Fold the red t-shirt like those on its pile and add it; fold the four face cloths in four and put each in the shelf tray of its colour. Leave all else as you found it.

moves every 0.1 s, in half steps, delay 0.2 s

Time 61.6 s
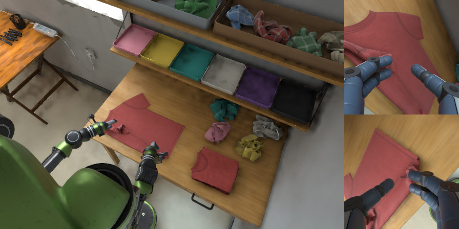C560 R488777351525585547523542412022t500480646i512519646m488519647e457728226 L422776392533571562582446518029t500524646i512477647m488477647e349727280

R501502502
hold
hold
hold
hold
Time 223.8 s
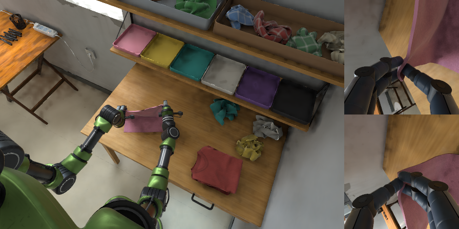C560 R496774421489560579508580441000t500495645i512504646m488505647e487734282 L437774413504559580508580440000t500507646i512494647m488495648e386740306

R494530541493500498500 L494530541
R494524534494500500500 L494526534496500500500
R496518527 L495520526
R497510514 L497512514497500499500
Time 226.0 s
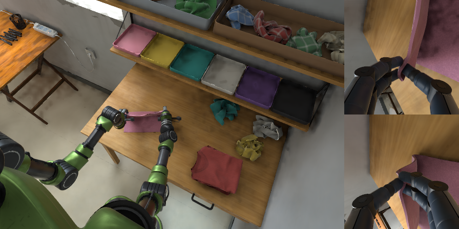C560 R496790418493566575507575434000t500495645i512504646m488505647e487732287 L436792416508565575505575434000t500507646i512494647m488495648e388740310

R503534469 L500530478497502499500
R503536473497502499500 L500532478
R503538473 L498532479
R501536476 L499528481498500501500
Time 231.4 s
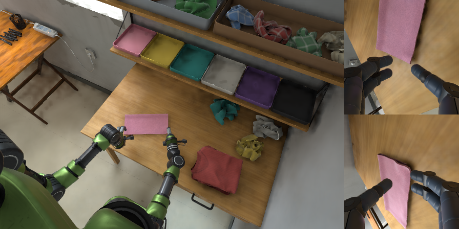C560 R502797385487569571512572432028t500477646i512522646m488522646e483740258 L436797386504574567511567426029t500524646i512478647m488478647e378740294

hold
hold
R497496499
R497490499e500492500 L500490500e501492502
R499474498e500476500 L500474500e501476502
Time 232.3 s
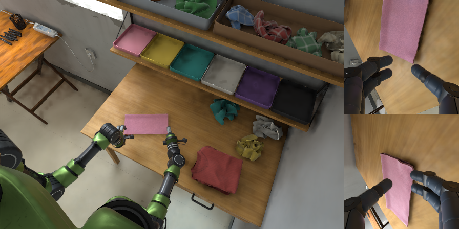C560 R502794385487569571513572432028t500477646i512522646m488522646e483737258 L436794386504574568511567426029t500524646i512478647m488478647e378737294

R499446498e500448500 L497446499e500448500
R499448498e501448502 L500448500e501448502
R499446498e501448502 L500448500e501448502
R499452498e501448502 L499452498e501448502
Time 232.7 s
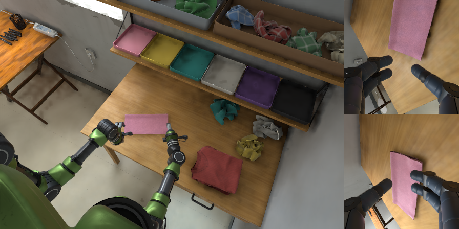C560 R502784385487569571513572432028t500477646i512522646m488522646e483728258 L436784386504574568511567426029t500524646i512478647m488478647e378728294

R499464498e502450506 L499464498e500452500
hold
hold
hold
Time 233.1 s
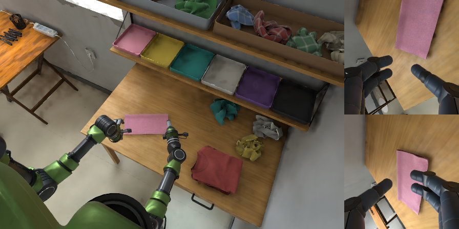C560 R502776385487569571513572432028t500477646i512522646m488522646e483719258 L436775386504574568511567426029t500524646i512478647m488478647e378719294

hold
hold
hold
B502501500
B511504500
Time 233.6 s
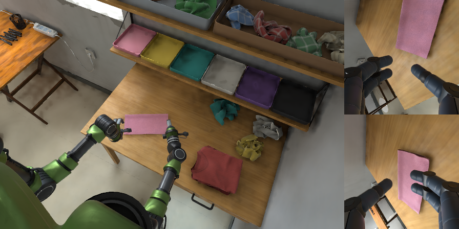C560 R502775385487569571513572432028t500477646i512522646m488522646e483717258 L436775386504574568511567426029t500524646i512478647m488478647e378718294

B524510500
B537515500
B545519500
B549520500
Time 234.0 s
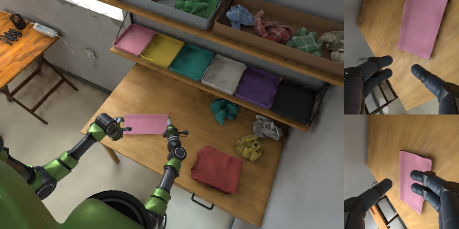C560 R502774389487569571513573432028t500477646i512522646m488522646e484717263 L436774390504573568511567427029t500524646i512478647m488478647e378718299

B546519500
B538515500
B525510500
B511504500
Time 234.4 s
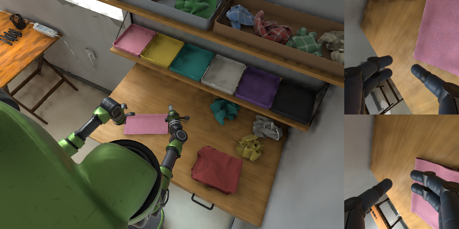C560 R504775412487570571513572432028t500477646i512522646m488522646e486717284 L438775413504574567511567426029t500524646i512478647m488478647e380718320

hold
hold
hold
hold
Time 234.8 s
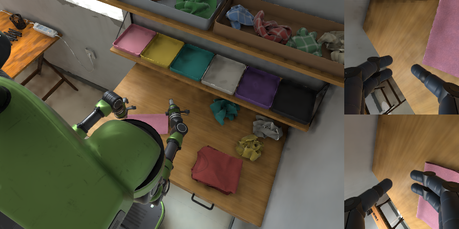C560 R505775418487569571513572432028t500477646i512522646m488522646e486717290 L439775419504574567511567426029t500524646i512478647m488478647e380718326

hold
hold
hold
hold
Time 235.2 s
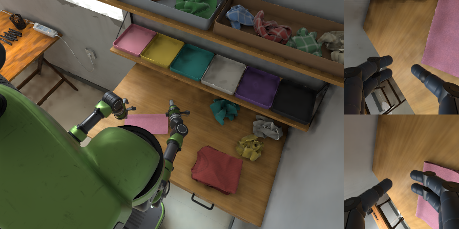C560 R505775418487569571513572432028t500477646i512522646m488522646e487717291 L439775419504574568511567426029t500524646i512478647m488478647e381718326

hold
hold
hold
hold
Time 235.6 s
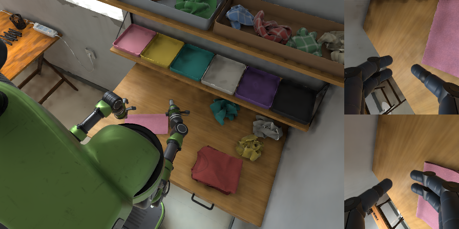C560 R505775418487569571513572432028t500477646i512522646m488522646e486717290 L439775418504574568511567427029t500524646i512478647m488478647e381718326

R503498492500498496500 L502500499497494497500t500508500i500492500m500491500
R507496484501494491500 L505500496493488494500t500516500i500483500m500483500
R514492475501490485500 L512502493490480491500t500518500i500482500m500481500
R518490469502488478500 L516504492487474488500m500487500
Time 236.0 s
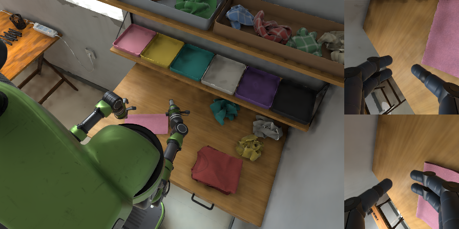C560 R505775418487569571513572432028t500477646i512522646m488522646e487717290 L439775419504574567512567426032t500525646i512476647m488477647e381718327

R521488466501488476500 L519508493484470487500
R520488464503486473500 L521508494482468486500
R521488466501486474500 L521510494482468486500
R522490463501484474500 L521512494483468485500
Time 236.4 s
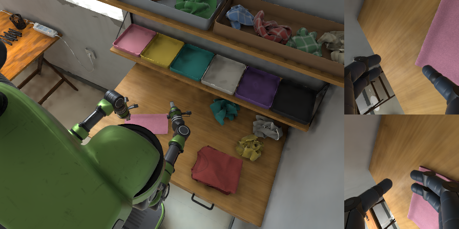C560 R508774413490570571525570434028t500477646i512522646m488522646e486718287 L441776418499578562526560425066t500542646i512459647m488459647e383718329

R522488463501486474500 L519514495483468485500
R522486463503486473500 L519514495483466485500
R522488462503486473500 L519516495481468484500
R520488464503484473500 L521516494483468483500
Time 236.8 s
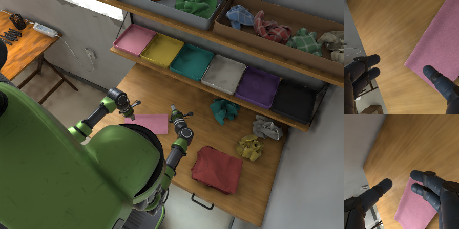C560 R512772407495571571541566437028t500477646i512522646m488522646e484718283 L445778417495584553545549426068t500543646i512458647m488458647e386718333

R522488463501484474500 L521518494483468485500
R520488464501486474500 L521518494483468485500
R522488463501486474500 L521520494483468485500
R520488464501486474500 L521522494483468485500
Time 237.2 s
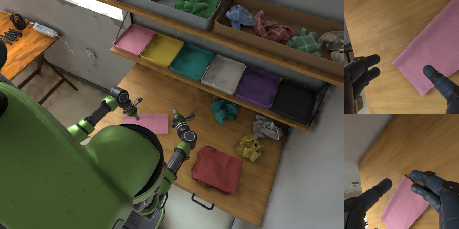C560 R516770401500570571556559442028t500477646i512522646m488522646e483718280 L448781416494590543563537432068t500543646i512458647m488458647e388718336

R520486464499484475500 L521522494483468485500
R520486464499484475500 L522522496483468485500
R522486463499484475500 L522522496484466487500
R522488463499484475500 L521526494483466489500
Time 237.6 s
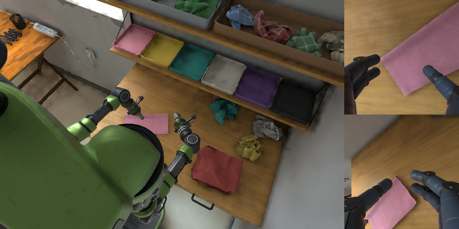C560 R520768395505569572570549448028t500477646i512522646m488522646e481718277 L452785415494594533578525442068t500543646i512458647m488458647e390718338

R522488463497484475500 L523528493484464491500
R522486463497484475500 L523530493484464491500
R522486463497484475500 L524532495486464491500
R522486463499484475500 L524534495486464492500
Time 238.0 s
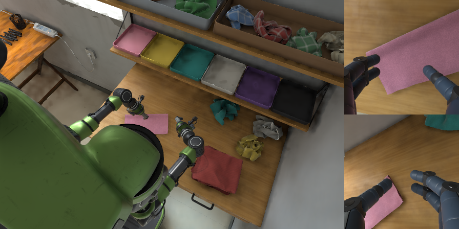C560 R524766389508569572581538455028t500477646i512522646m488522646e479718276 L456790414495597522589514458068t500543646i512458647m488458647e392717341

R520486462499484475500 L526536494486466492500
R522486462499486475500 L526540494484464493500
R522486462496486474500 L524542495484464491500
R522486463497486475500 L524540495486466491500
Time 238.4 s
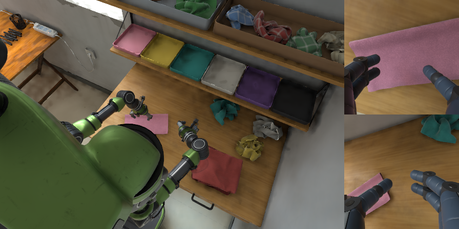C560 R528764383511568572589525463028t500477646i512522646m488522646e478718275 L461796413496599512597507477068t500543646i512458647m488458647e395716344

R518488469498486477500 L519536495489470494500
R512490476498490484500 L516526496492478495500
R507494484498494490500 L507516497495486498500
hold
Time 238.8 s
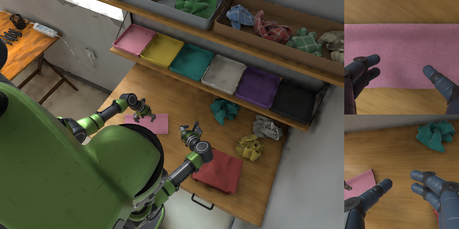C560 R532761377515567573595511470028t500477646i512522646m488522646e476718274 L465803412498600503600502496068t500543646i512458647m488458647e398715348

hold
hold
hold
hold
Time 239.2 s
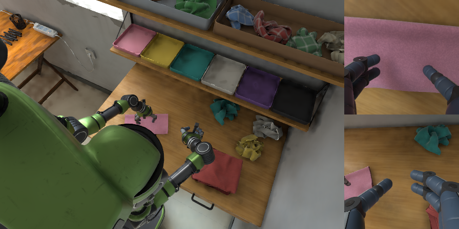C560 R533761376516567572596506473028t500477646i512522646m488522646e476717274 L466805412499600500600501503068t500543646i512458647m488458647e399715349

hold
L498498501
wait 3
L499500498
L497502499499500498500
L497506499
L497508499
L497510499
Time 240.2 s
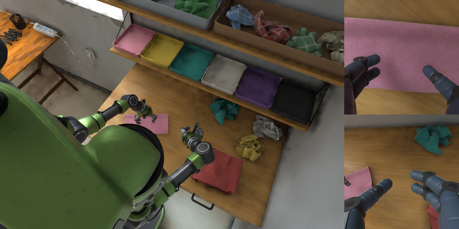C560 R533761376516567572596507473028t500477646i512522646m488522646e476717274 L466805412500600500600500503068t500543646i512458647m488458647e399715350

L497510499
L497510499
L499510498
L499510498
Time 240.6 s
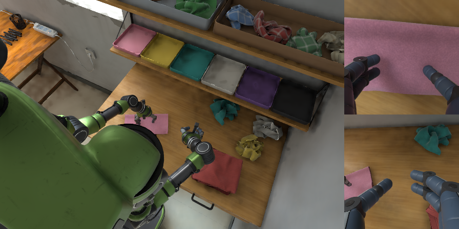C560 R533761376516567572596507473028t500477646i512522646m488522646e476717274 L466807412500600500600500502068t500543646i512458647m488458647e400715350

L499510498
L499510498
L500510500
L500510500
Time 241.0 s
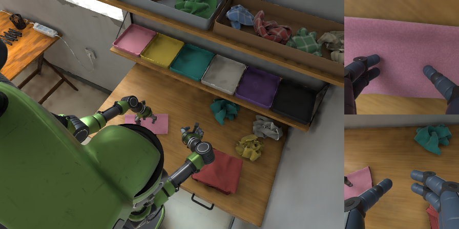C560 R533761376516567572596507473028t500477646i512522646m488522646e476717274 L466809412500600500600500503068t500543646i512458647m488458647e400715351

L500510500
L499510498
L499498498
hold
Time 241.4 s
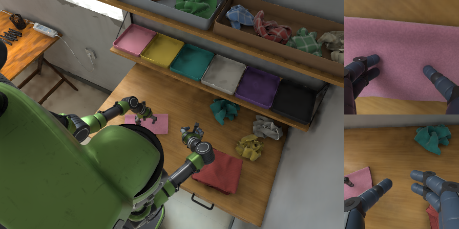C560 R533761376516567572596507473028t500477646i512522646m488522646e476717274 L466811412500600500600500503068t500543646i512458647m488458647e401714352

L497498499m500501500
hold
hold
hold
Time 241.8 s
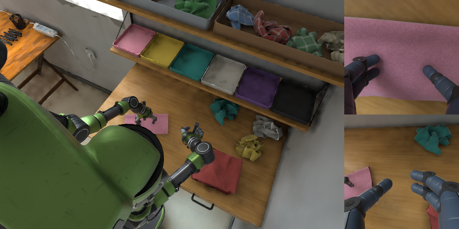C560 R533761376516567572596507473028t500477646i512522646m488522646e476717274 L466810412500600500600500503068t500543646i512458647m488458647e401714352

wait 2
L497502499
hold
L499504498
hold
L499502498
Lm500501500
hold
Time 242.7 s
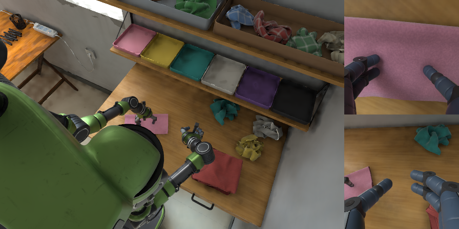C560 R533761376516567572596507473028t500477646i512522646m488522646e476717274 L466811412500600500600500503068t500543646i512458647m488458647e401714352

hold
Lt500495500i500505500m500505500
hold
Lt500495500m500505500
L497504499t500495500i500505500m500505500
Lt500495500i500505500m500505500
Lt500495500i500505500m500505500
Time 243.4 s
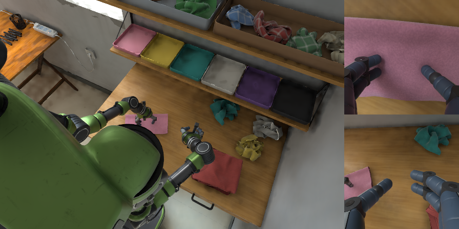C560 R533761376516567572596507473028t500477646i512522646m488522646e476717274 L466811412500600500600500503061t500539646i512461646m488461646e401714352

Lt500495500i500505500m500505500
Lt500495500i500505500m500505500
Lt500495500i500505500m500505500
Lt500495500i500505500m500505500
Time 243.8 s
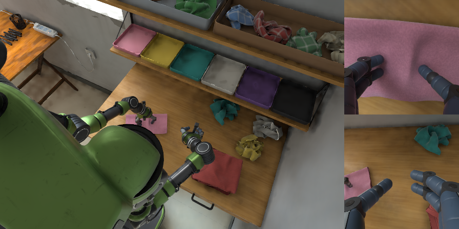C560 R533761376516567572596507473028t500477646i512522646m488522646e476717274 L466811412500600500600500503053t500535646i512465646m488465646e401714352

Lt500495500i500505500m500505500
Lt500494500i500505500m500505500
Lt500494500i500505500m500505500
Lt500494500i500505500m500505500
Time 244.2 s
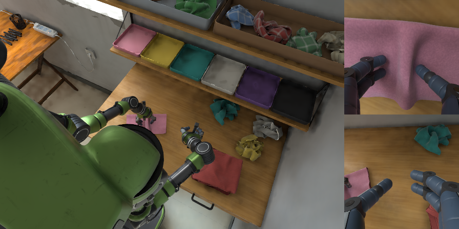C560 R533761376516567572596507473028t500477646i512522646m488522646e476717274 L466811413500600500600500503044t500530646i512469646m488469647e401714352

Lt500494500i500505500m500505500
Lt500494500i500505500m500505500
Lt500494500i500505500m500505500
Lt500494500i500505500m500505500
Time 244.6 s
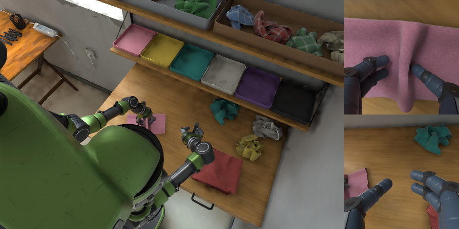C560 R533761376516567572596507473028t500477646i512522646m488522646e476717274 L466811413500600500600500503034t500524646i512473646m488473647e401714352

Lt500494500i500505500m500505500
Lt500494500i500505500m500505500
L499504496t500494500i500505500m500505500
Lt500493500i500506500m500506500
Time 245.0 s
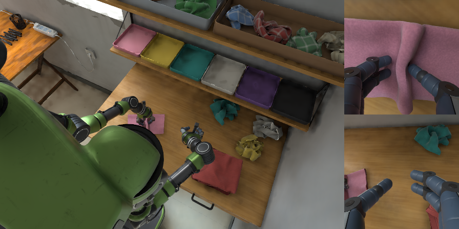C560 R533761376516567572596507473028t500477646i512522646m488522646e476717274 L466811413500600500600500503024t500518646i512477647m488477647e401714352

Lt500493500i500506500m500506500
Lt500493499i500506500m500507499
Lt500498499i500506500m500502499
Li500507499m500502499
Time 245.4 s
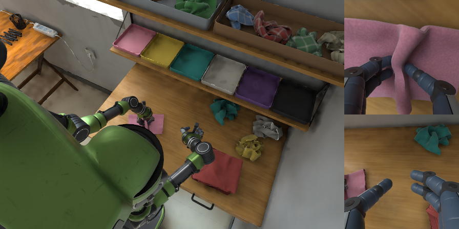C560 R533761376516567572596507473028t500477646i512522646m488522646e476717274 L466811413500600500600500503016t500513647i512481647m488479648e401714352

Li500508499
Lt500491496i500506497m500506498
L499502496t500484493i500511495m500512496
Lt500478489i500515493m500517494
Lt500479489i500515494
L497502497i500513495
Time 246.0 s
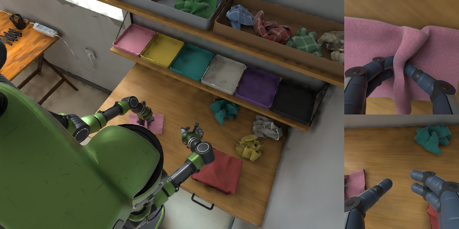C560 R533761376516567572596507473028t500477646i512522646m488522646e476717274 L466811413500600500600500503011t500511646i512485646m488480646e401714352

Lt500482491
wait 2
L499492498
L499482496
L497466497
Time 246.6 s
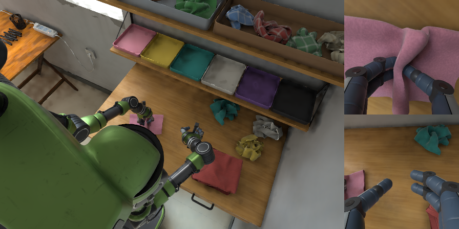C560 R533761376516567572596507473028t500477646i512522646m488522646e476717274 L466811412500600500600500503006t500508645i512487645m488484645e401714352

L497454497
L497446499
L497444499
L498442501
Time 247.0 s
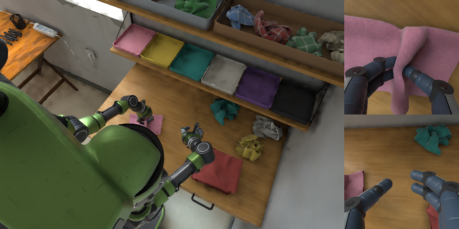C560 R533761376516567572596507473028t500477646i512522646m488522646e476717274 L466806412500600500600500503005t500508645i512487645m488484645e399715350

L497442499
L499442498
L499442498
L499444498
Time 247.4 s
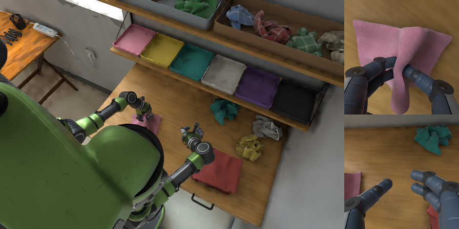C560 R533761376516567572596507473028t500477646i512522646m488522646e476717274 L466797412500600500600500503005t500508645i512487645m488484645e397716347

L499444498
L499442498
L500444500
L498452501
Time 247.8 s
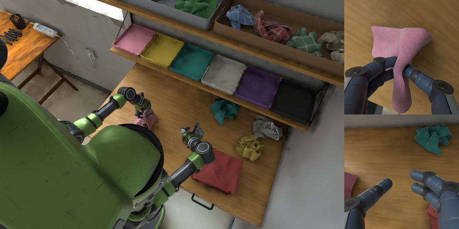C560 R533761376516567572596507473028t500477646i512522646m488522646e476717274 L466787412500600500600500503005t500508645i512487645m488484645e395716345

L498462501
hold
L499488498
L499496498
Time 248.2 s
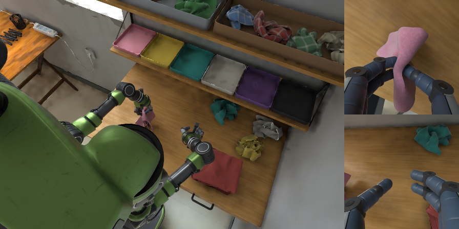C560 R533761376516567572596507473028t500477646i512522646m488522646e476717274 L466779412500600500600500503005t500508645i512487645m488484645e395717344

hold
hold
hold
hold
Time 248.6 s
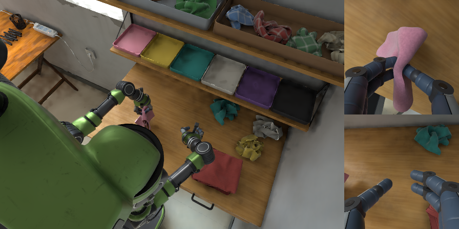C560 R533761376516567572596507473028t500477646i512522646m488522646e476717274 L466777412500600500600500503005t500508645i512487645m488484645e395717344

hold
hold
hold
hold
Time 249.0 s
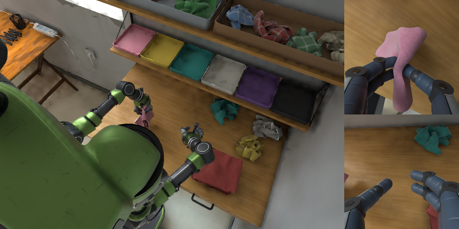C560 R533761376516567572596507473028t500477646i512522646m488522646e476717274 L466777412500600500600500503005t500508645i512487645m488484645e395716344

hold
hold
hold
hold
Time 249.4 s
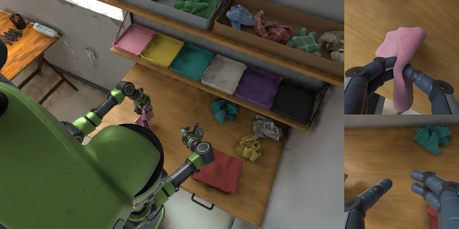C560 R533761376516567572596507473028t500477646i512522646m488522646e476717274 L466777412500600500600500503005t500508645i512487645m488484645e395716344

hold
hold
hold
hold
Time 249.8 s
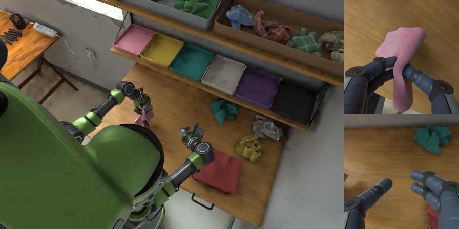C560 R533761376516567572596507473028t500477646i512522646m488522646e476717274 L466777412500600500600500503005t500508645i512487645m488484645e395716344

hold
hold
hold
hold
